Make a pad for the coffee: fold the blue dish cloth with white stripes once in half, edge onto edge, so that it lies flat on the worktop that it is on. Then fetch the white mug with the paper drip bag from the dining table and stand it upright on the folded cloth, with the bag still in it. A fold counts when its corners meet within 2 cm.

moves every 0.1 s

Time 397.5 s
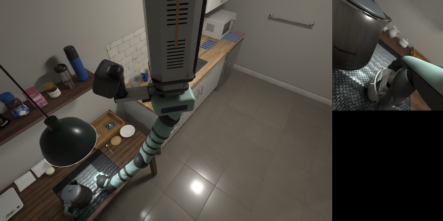C551 R370835335504600497422505562082t515496625i525591625m505595625r485589622l464583611e458749344

Rt501534501i499482500m500489499r500496500
Ri498479499m500487499r500495500l499503499
Rt502530500r500494500
hold
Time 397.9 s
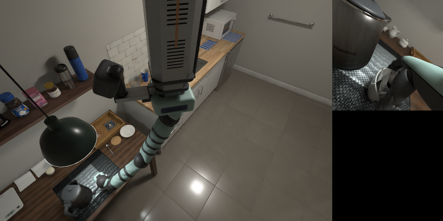C551 R370835335504600497422505562079t514498625i525591625m505594625r485589622l464583611e458749344

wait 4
R500500501
hold
hold
hold
R500493500500498499500
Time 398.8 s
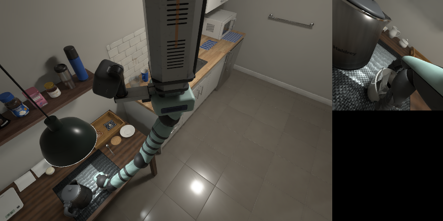C551 R370835335504600497422505562079t514499625i525591625m505594625r485589622l464583611e458750344

R500485500500496499500
R499477500500494500500
R499471500500492500500t503529501
R498469503500490500500
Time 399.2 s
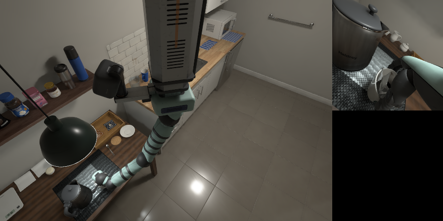C551 R370826335505600497416505555079t515499625i525591625m505594625r485589622l464583611e462753347

R495470505500489500500
R492472508500488500500
R490474510500487500500
R487475514500485500500
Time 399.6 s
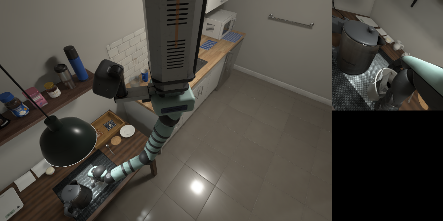C551 R367813338505600498408505538079t516498625i525591625m505594625r486588622l464584611e465755352

R485474516500484500500
R484473517500483500500
R484473517499483500500
R485474517499484500500
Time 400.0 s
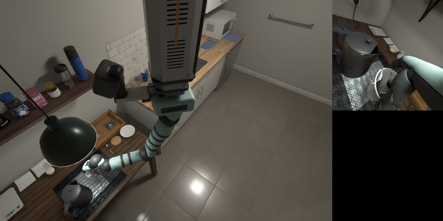C551 R361804345505600499401506516079t516498625i525591625m505594625r486588622l464584611e463756359

R485474517500484501500t500529501
R487477514500486501500
R489481512500489500500
R490482510499490500500
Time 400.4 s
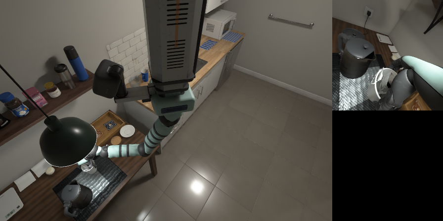C551 R355792352505600501401505491079t514498625i525591625m505594625r486588622l464584611e460754366

R490483510499490500500
R492486509500492500500
R494490506500494500500
R496494503499495500500
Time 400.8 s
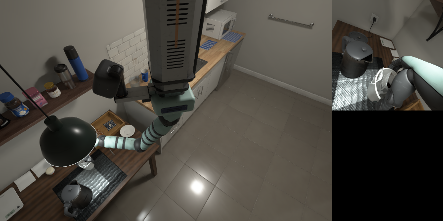C551 R351786356505600502402505479079t514498625i525591625m505594625r486588622l464584610e453751372

R498496502
R499498500
hold
R499499499
